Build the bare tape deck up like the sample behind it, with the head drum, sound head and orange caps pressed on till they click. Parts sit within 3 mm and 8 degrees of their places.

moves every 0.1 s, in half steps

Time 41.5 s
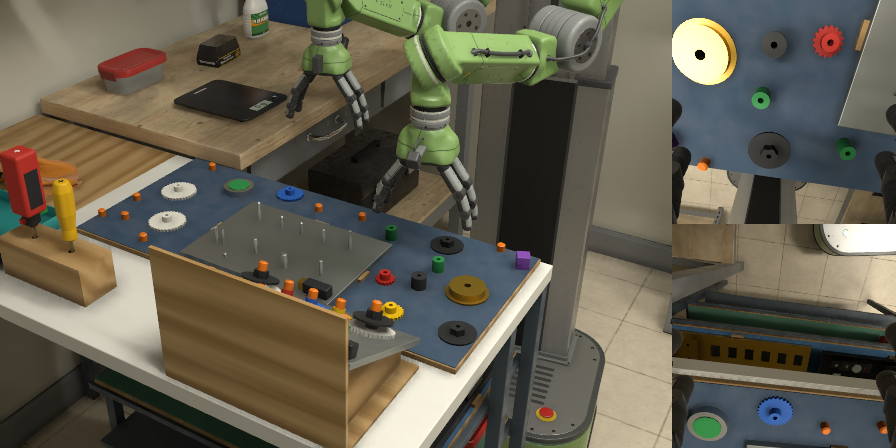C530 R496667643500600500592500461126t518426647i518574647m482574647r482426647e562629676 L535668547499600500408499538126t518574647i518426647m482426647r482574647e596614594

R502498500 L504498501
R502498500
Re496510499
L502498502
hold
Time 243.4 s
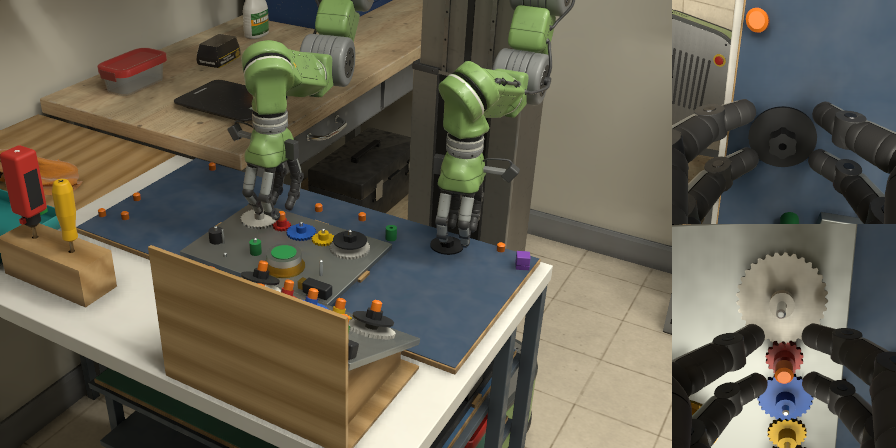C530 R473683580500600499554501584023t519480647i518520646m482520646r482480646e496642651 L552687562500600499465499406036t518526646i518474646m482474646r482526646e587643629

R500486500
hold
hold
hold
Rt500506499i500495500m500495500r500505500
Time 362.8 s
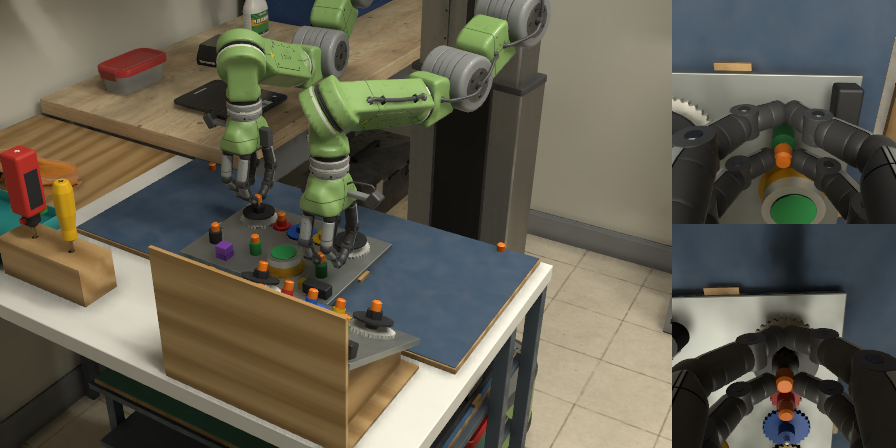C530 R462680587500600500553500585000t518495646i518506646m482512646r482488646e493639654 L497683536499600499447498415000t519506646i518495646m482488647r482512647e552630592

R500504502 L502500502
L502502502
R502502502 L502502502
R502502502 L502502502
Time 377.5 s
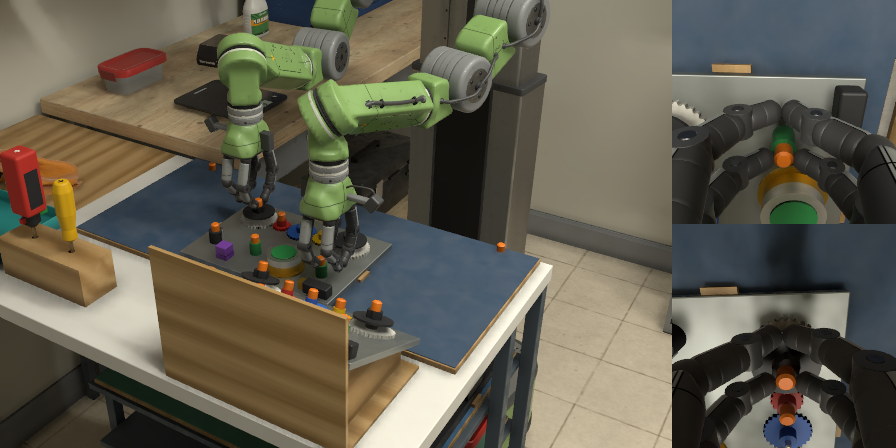C530 R463682586500600500554500584000t518492646i518507647m482515647r482487647e493640654 L497684536500600499447499415000t519505647i518491647m482486647r482515646e551630592

Rt500504501i500497500 Li500505500
Rt500502499i500496498m500494498r500505498 Li500501500
Rt500505496i500491495m500489496r500510496 Lt500495498i500505497m500506498r500494498
Rt500505496i500490495m500489496r500511496 Lt500492496i500509495m500510496r500490496
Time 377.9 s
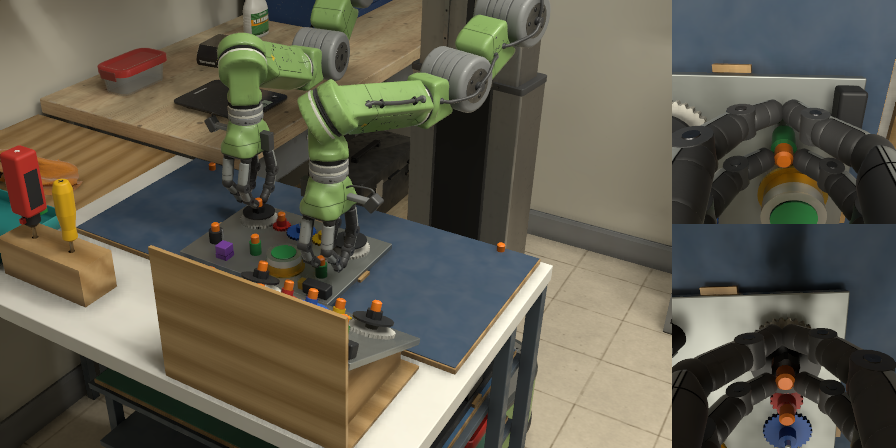C530 R463682586500600500554500584000t518493646i518505646m482513646r482488646e493640654 L497685536500600499447499415000t519504647i518492646m482487646r482513646e551630592

Ri500491495 Li500510495m500510496
Lt500493497r500490497
hold
Lr500491497
hold
R500496502
hold
hold
hold
R500496502
hold
R502498502
hold
R500498502
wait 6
L502496502
hold
hold
L502496502
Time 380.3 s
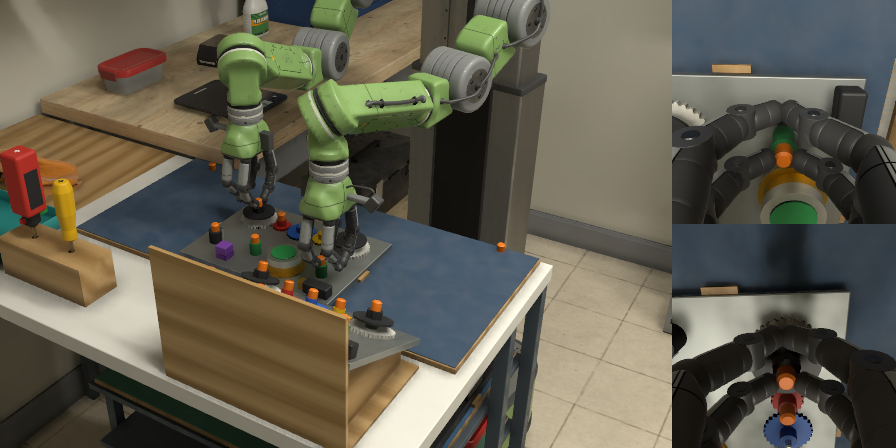C530 R462682586500600500554500584000t518493646i518505646m482513647r482489646e493640654 L497684536500600499447499415000t519504647i518492646m482488646r482513646e551630592

hold
hold
L502498502
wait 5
Rt500503498i500494497m500491496r500507497 Lt500495497i500507497m500508497r500492497
Rt500496499i500503499m500498498r500501498 Lt500504499i500499499m500501499r500499499
R502498502t500489501i500512501m500505500r500493500 Lt500514500i500490500m500494500r500505500
Rt500487501i500516501m500507500r500491500 Lt500516500i500487500m500492500r500508500
Rm500507500r500491501 Li500488501m500492501r500508500
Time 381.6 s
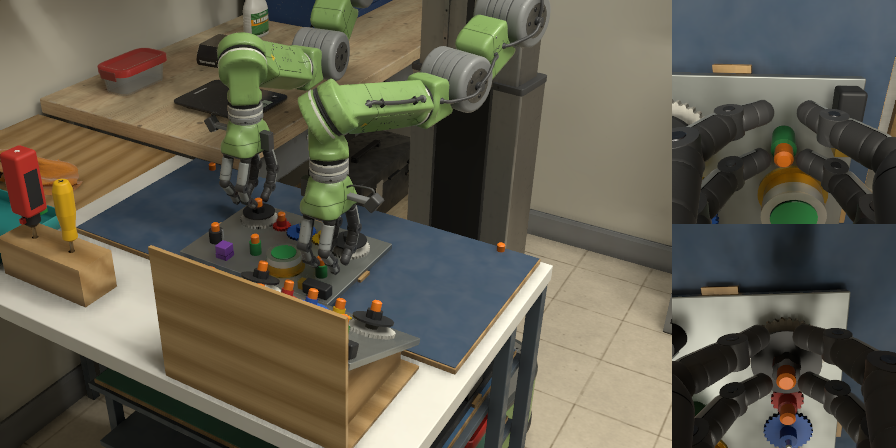C530 R462682586500600500554500584019t518482647i518516646m482518646r482482646e493640654 L497684536500600499447499415019t519518646i518483646m482482646r482518646e551630592

Rm500504500 Lm500495501r500505501
Rr500498500 Lr500502500
hold
Lr500499500
hold
R502496502 L502494502
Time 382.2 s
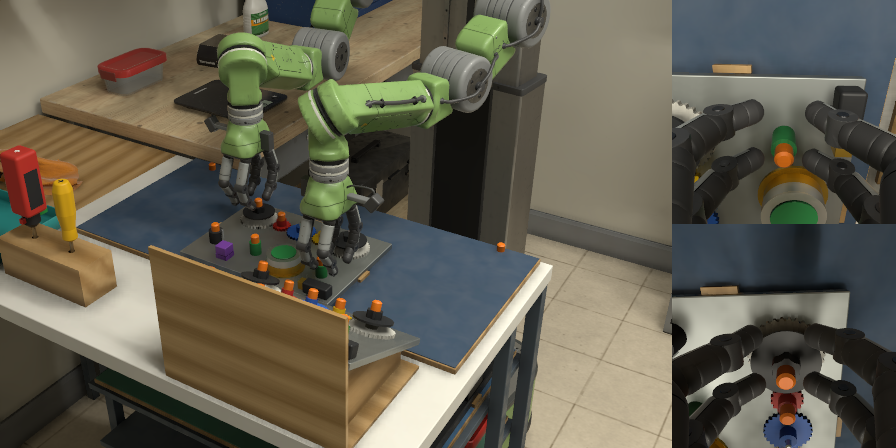C530 R463682586500600500554500584026t518479647i518521646m482521646r482479646e493640654 L497684536500600499447499415026t519521646i518479646m482479647r482521647e551630592

R502492502 L502488502
R500484502 L503478505
R499476504 L507464505
R496472512500496500500 L523464508
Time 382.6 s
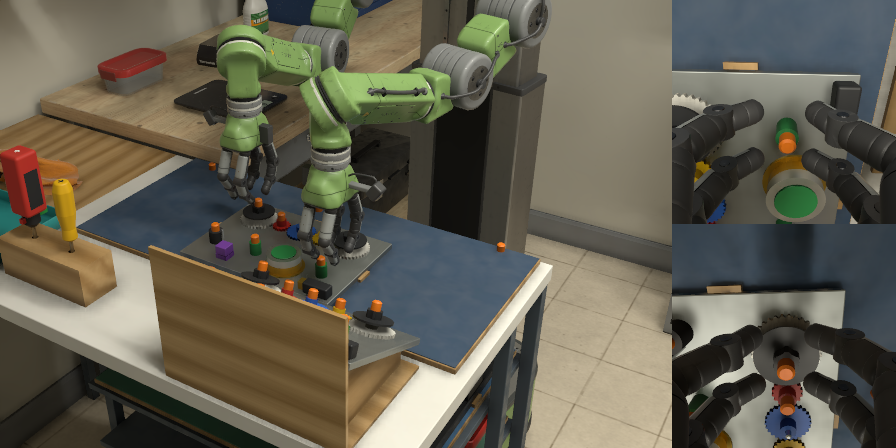C530 R462678587500600499554500584026t518479647i518521646m482521646r482479646e493639654 L499678536499600499447499415026t519521646i518479646m482479647r482521647e552629592

R490472521500490500500 L546474514
R484480534500482500500 L563486521
R480490547500474500500 L571494522
R477496553500468500500 L573498522
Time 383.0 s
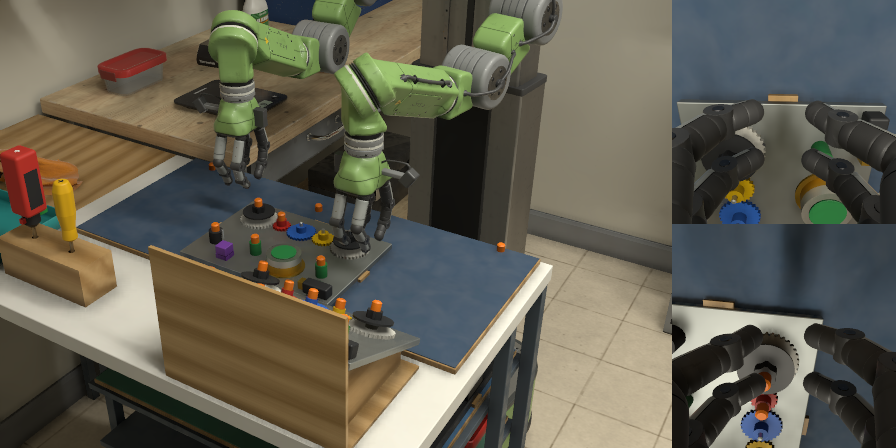C530 R458675595500600499539501592026t518479647i518521646m482521646r482479646e493637658 L512676540499600498447498415026t519521646i518479646m482479647r482521647e560631598

R473498552502464500500 L575498523
R473500552502464500500 L575500523
R473500552500466500500 L578502521
R473498552500466500500 L580502521
